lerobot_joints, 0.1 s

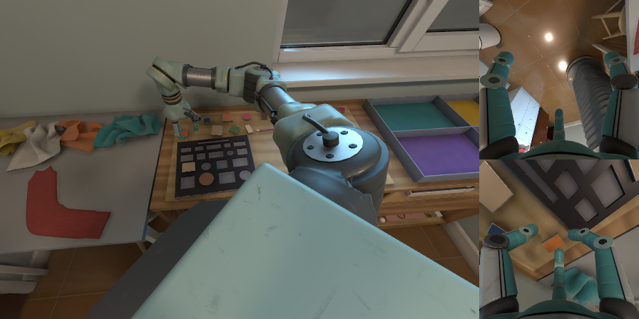R joints 64 45 -65 83 -146 115 114, 545 -330 58, -1 0 -100, 48 88 -1, 47, tips 0 -45 146, 22 12 147, -21 13 147. L joints 131 70 -111 86 -131 138 -83, 426 511 342, -1 0 -100, 70 -71 0, 142, tips 0 82 147, 71 -41 147, -71 -41 147. Torso joints 355. Base. Head -53 55. Camera 69 -56 599, 34 -45 -82, -80 -60 0
{"right_j1.pos": 64.3, "right_j2.pos": 45.4, "right_j3.pos": -65.3, "right_j4.pos": 82.6, "right_j5.pos": -146.1, "right_j6.pos": 114.6, "right_j7.pos": 113.7, "right_grip.pos": 33, "right_thumb_x.pos": 0.0, "right_thumb_y.pos": -45.0, "right_thumb_z.pos": 146.4, "right_index_x.pos": 21.9, "right_index_y.pos": 12.4, "right_index_z.pos": 147.0, "right_middle_x.pos": -21.4, "right_middle_y.pos": 12.7, "right_middle_z.pos": 146.7, "left_j1.pos": 130.6, "left_j2.pos": 70.2, "left_j3.pos": -111.3, "left_j4.pos": 86.0, "left_j5.pos": -130.6, "left_j6.pos": 138.4, "left_j7.pos": -83.0, "left_grip.pos": 100, "left_thumb_x.pos": 0.0, "left_thumb_y.pos": 82.0, "left_thumb_z.pos": 146.6, "left_index_x.pos": 71.1, "left_index_y.pos": -41.0, "left_index_z.pos": 146.5, "left_middle_x.pos": -71.1, "left_middle_y.pos": -41.0, "left_middle_z.pos": 146.5, "t1.pos": 355.3, "forward.pos": 0.0, "left.pos": 0.0, "turn_left.pos": 0.0, "pan.pos": -52.8, "tilt.pos": 55.3}

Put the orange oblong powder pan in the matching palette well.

{"right_j1.pos": 64.6, "right_j2.pos": 43.5, "right_j3.pos": -64.6, "right_j4.pos": 74.9, "right_j5.pos": -146.5, "right_j6.pos": 112.5, "right_j7.pos": 127.9, "right_grip.pos": 33, "right_thumb_x.pos": 0.0, "right_thumb_y.pos": -44.9, "right_thumb_z.pos": 146.4, "right_index_x.pos": 21.8, "right_index_y.pos": 12.1, "right_index_z.pos": 147.0, "right_middle_x.pos": -21.4, "right_middle_y.pos": 12.7, "right_middle_z.pos": 146.4, "left_j1.pos": 130.7, "left_j2.pos": 70.2, "left_j3.pos": -111.3, "left_j4.pos": 86.0, "left_j5.pos": -130.6, "left_j6.pos": 138.5, "left_j7.pos": -83.1, "left_grip.pos": 100, "left_thumb_x.pos": 0.0, "left_thumb_y.pos": 82.0, "left_thumb_z.pos": 146.6, "left_index_x.pos": 71.1, "left_index_y.pos": -41.0, "left_index_z.pos": 146.5, "left_middle_x.pos": -71.1, "left_middle_y.pos": -41.0, "left_middle_z.pos": 146.5, "t1.pos": 354.9, "forward.pos": 0.1, "left.pos": -0.1, "turn_left.pos": 0.0, "pan.pos": -52.8, "tilt.pos": 55.3}
